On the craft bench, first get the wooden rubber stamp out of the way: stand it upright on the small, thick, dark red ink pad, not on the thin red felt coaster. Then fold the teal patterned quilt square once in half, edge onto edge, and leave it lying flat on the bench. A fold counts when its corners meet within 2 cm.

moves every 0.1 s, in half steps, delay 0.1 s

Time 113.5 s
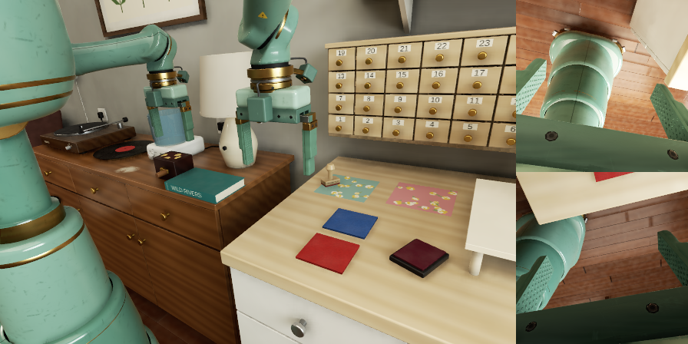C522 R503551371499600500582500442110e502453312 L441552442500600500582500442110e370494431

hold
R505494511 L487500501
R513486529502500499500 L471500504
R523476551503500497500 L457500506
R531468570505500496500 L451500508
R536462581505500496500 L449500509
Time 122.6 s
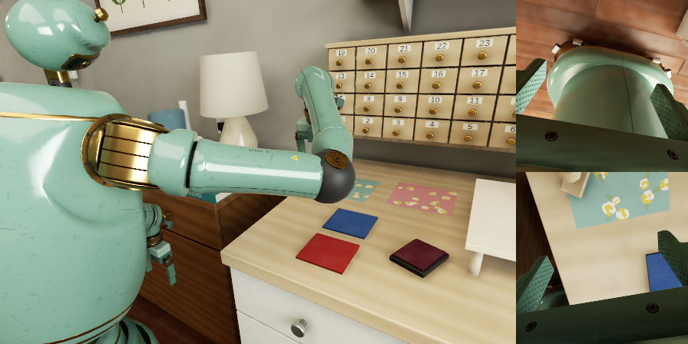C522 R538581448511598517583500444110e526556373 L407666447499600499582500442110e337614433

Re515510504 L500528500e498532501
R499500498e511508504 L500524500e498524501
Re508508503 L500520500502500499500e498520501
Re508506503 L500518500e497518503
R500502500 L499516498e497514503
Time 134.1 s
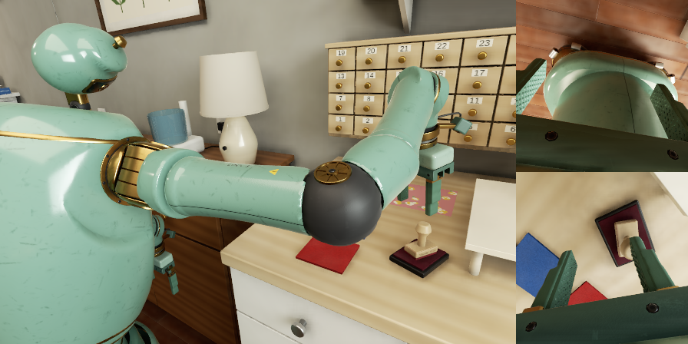C522 R571580386512599505541500409056e519544327 L407675447499600500582500442110e337624434

R499516607495474504500
R499516607495474504500
R497516608495474504500
R498516610495474504500
R499516607497474503500
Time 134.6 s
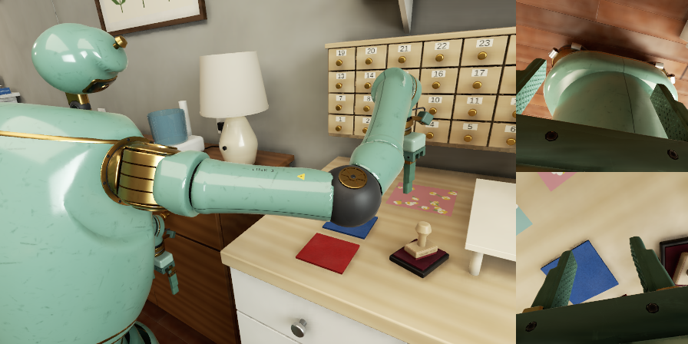C522 R570585417505600503563499422056e530557360 L407675447499600500582500442110e337624434

R499518606497474503500e504498603
R499520601497472503500e497494602
R503520595497470503500
R505530585498478501500
R508540573500488500500
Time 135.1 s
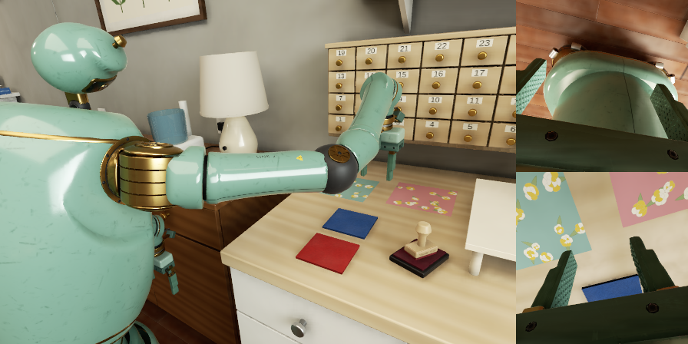C522 R570590441500600500579500438056e529557382 L407675447499600500582500442110e337624434

R510546552499496498500
R511546535
R511540519
R509530511
R506516504
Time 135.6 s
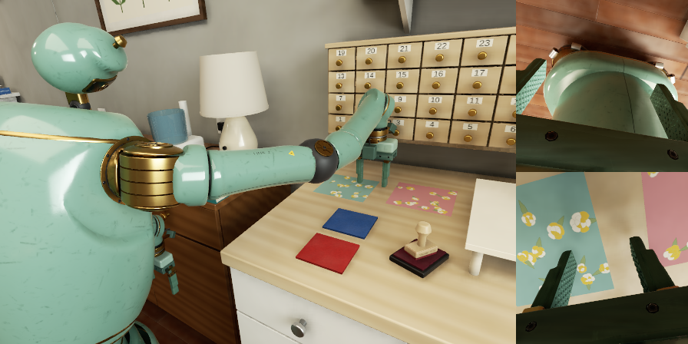C522 R572602451500600499581500441056e524558399 L407675447499600500582500442110e337624434

hold
hold
hold
hold
hold
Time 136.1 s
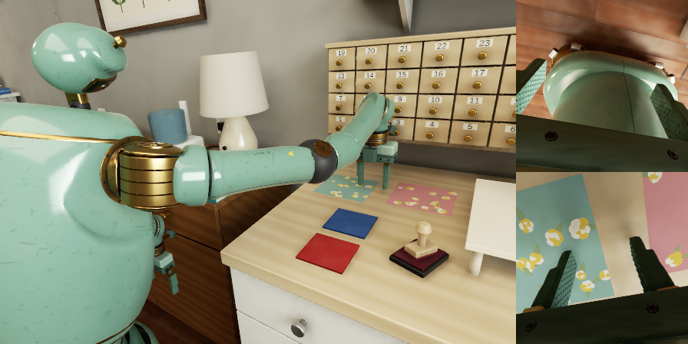C522 R573603452500600500581500441056e524559399 L407675447499600500582500442110e337624434

hold
hold
R497498497500500500469
R492498497
R492502497
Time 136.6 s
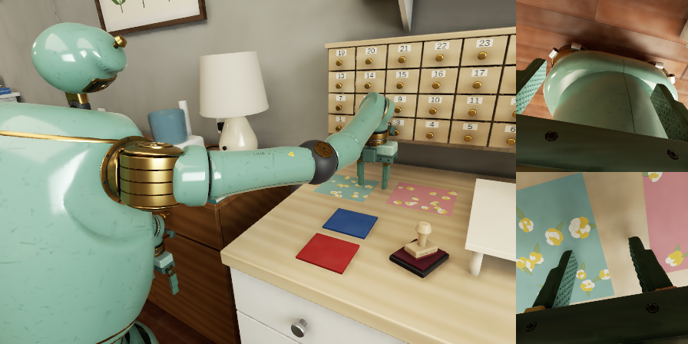C522 R572603451500600500581499441025e524560398 L407675447499600500582500442110e337624434

R495506498
R497506499
R499504498
R499502498
R500502500
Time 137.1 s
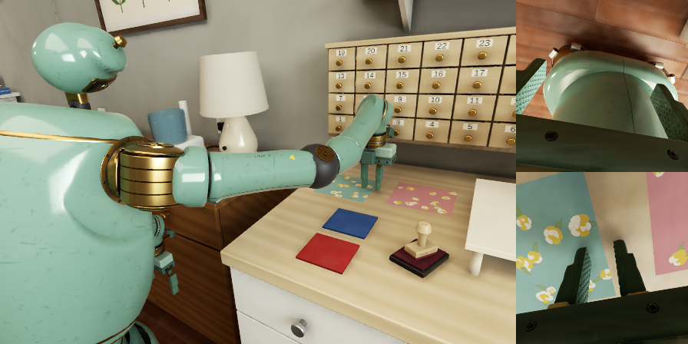C522 R571604451500600500581499441025e524561397 L407675447499600500582500442110e337624434

R500504500
R498504501
hold
R499500498
hold
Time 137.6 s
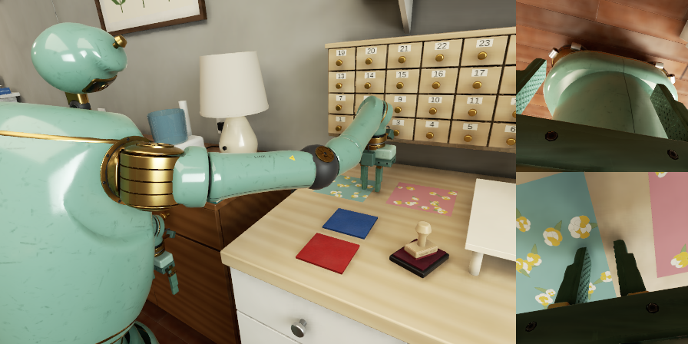C522 R571605451500600500581500441025e524561397 L407675447499600500582500442110e337624434

hold
hold
R500500500
R500502500
R498502501
